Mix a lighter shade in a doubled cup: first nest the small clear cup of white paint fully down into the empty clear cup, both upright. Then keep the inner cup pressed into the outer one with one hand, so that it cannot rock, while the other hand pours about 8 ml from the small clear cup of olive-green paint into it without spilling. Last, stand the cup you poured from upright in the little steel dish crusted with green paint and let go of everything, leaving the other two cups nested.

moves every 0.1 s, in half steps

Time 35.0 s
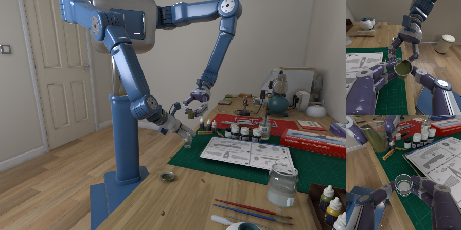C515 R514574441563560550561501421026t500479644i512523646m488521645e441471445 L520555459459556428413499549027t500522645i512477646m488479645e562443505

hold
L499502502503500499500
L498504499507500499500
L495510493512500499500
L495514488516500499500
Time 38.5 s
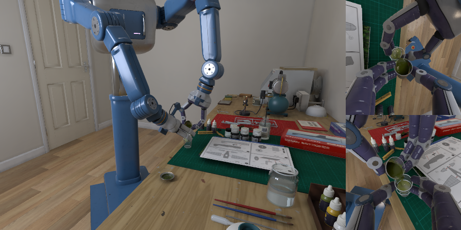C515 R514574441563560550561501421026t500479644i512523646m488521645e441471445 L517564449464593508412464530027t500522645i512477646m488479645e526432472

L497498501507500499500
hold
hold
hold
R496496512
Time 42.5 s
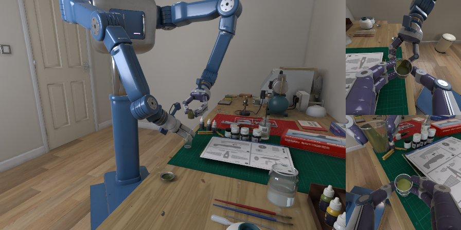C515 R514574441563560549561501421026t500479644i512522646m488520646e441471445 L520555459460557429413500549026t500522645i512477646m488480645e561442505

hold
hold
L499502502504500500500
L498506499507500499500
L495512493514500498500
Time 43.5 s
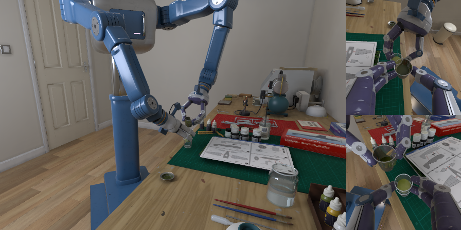C515 R514574441563560549561501421026t500479644i512522646m488520646e441471445 L517562453460575447413487548026t500522645i512477646m488480645e551439490

L493514487532500498500
L494510490532500498500
L496504491532500498500
L494500495532500498500
L496500496532500498500
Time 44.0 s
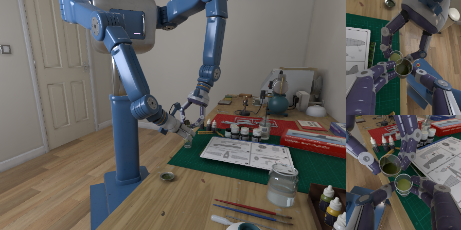C515 R514574441563560549561501421026t500479644i512522646m488520646e441471445 L516564450461587471413475542026t500522645i512477646m488480645e539433480

L497500496532500498500
L496500498532500498500
L496500500529500496500
L496500500526498497500
L497500501521498499500
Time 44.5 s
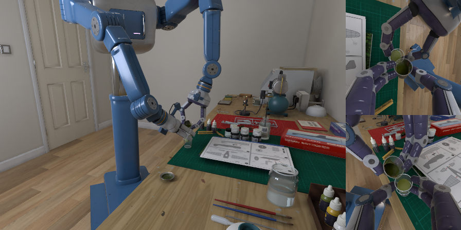C515 R514574441563560549561501421026t500479644i512523646m488520646e441471445 L516565449463593494412468535026t500522645i512477646m488480645e530431475

L497498501518500500500
L497498501516500499500
L497498501513500500500
L497500501512500499500
L497500501510498498500
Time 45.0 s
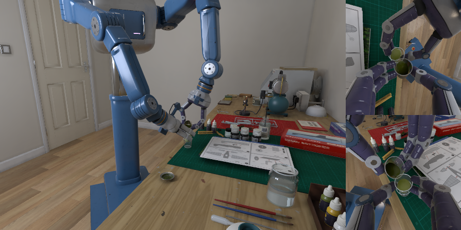C515 R514574441563560549561501421026t500479644i512522646m488520646e441471445 L516564449465593506412465531026t500522645i512477646m488480645e527432473

L497500501511498501500
L498498499511500501500
L498498499511500501500
L498498499510500498500
L497498501510500498500
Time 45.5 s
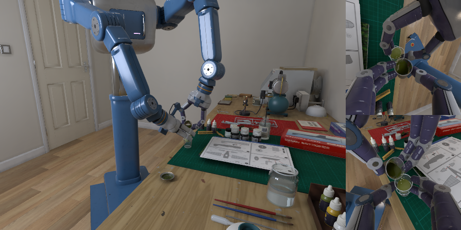C515 R514574441563560549561501421026t500479644i512523646m488520646e441471445 L516564448465593515411462527026t500522645i512477646m488480645e524434471

L497498501509500500500
L497500501506500501500
L499500502
hold
hold
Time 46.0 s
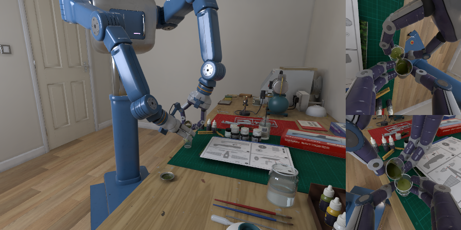C515 R514574441563560549561501421026t500479644i512523646m488520646e441471445 L516564448465592518411461526026t500522645i512477646m488480645e523435470

hold
hold
hold
hold
hold
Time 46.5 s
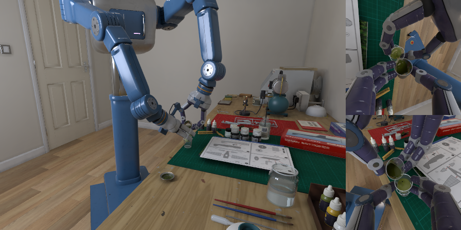C515 R514574441563560549561501421026t500479644i512523646m488520646e441471445 L516564448465592518411461526026t500522645i512477646m488480645e523435470

hold
hold
hold
hold
L498498504497500501500
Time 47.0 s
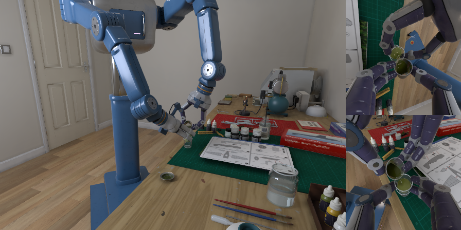C515 R514574441563560549561501421026t500479644i512523646m488520646e441471445 L516564448465592518411461526026t500522645i512477646m488480645e523435470

L498498504493500501500
L500500504487500500500
L500500504481500502500
L498500508476500504500
L496500507472500502500
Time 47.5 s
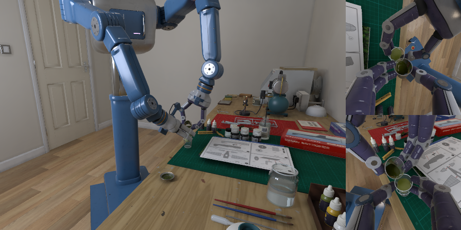C515 R514574441563560549561501421026t500479644i512523646m488520646e441471445 L516564449464593507412464530026t500522645i512477646m488480645e526432472

L496500509470500503500
L496500509470500503500
L496500512467500504500
L496500512465500503500
L496500512465500503500
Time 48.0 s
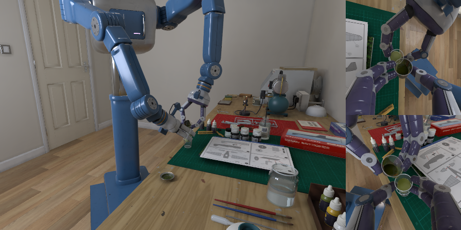C515 R514574441563560549561501421025t500479644i512523646m488520646e441471445 L516565450462590479413472540026t500522645i512477646m488480645e534431477

L496498513463500502500
L498498517463500502500
L500496518462500501500
L504492518463500502500
L507486521462500501500
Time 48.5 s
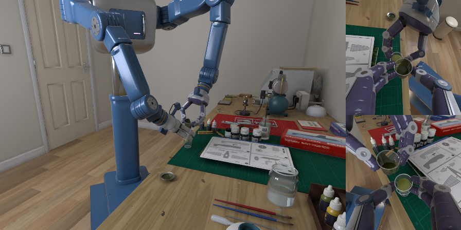C515 R514574441563560549561501421025t500479644i512523646m488520646e441471445 L517563452460578452413484547026t500522645i512477646m488480645e546436485

L509478527462500501500
L510470530463500502500
L512470530468500502500
L511470528470500501500
L510478521478500500500
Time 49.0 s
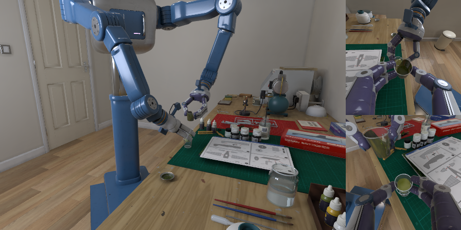C515 R514574441563560549561501421025t500479644i512523646m488520646e441471445 L520556458460560431413498549026t500522645i512477646m488480645e559441501

L506486514486500502500
L503494508
hold
L500498504
hold
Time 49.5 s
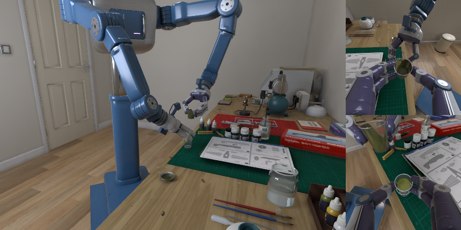C515 R514574441563560549561501421025t500479644i512523646m488520646e441471445 L520555459459557429413499549026t500522645i512477646m488480645e561442505

hold
hold
hold
hold
hold
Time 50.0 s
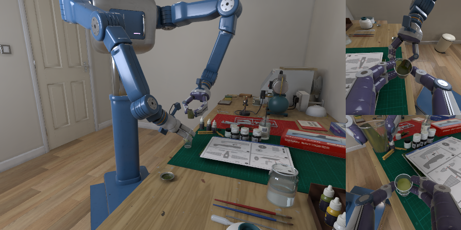C515 R514574441563560549561501421025t500479644i512523646m488520646e441471445 L520555459459557429413499549026t500522645i512477646m488480645e561442505

hold
hold
hold
hold
R496494512
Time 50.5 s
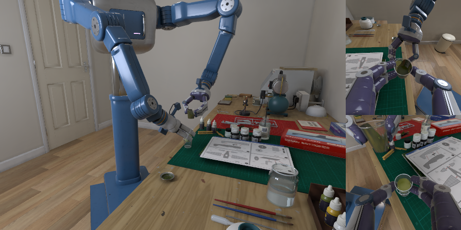C515 R514574441563560549561501421025t500479644i512523646m488520646e441471445 L520555459459557429413499549026t500522645i512477646m488480645e561442505

hold
Rt500512496m500492498
R495492511
Rt500508498i500491498m500495499
R496492512t500503499i500497499m500498499
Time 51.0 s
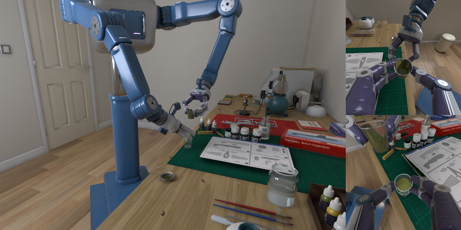C515 R514574441563560549561501421026t500478645i512523646m488520646e441471445 L520555459459557429413499549026t500522645i512477646m488480645e561442505

R496490512t500499500i500501500m500501500
Rt500498500i500502500m500503500
Rm500502500
hold
Rt500496500i500505500m500506500
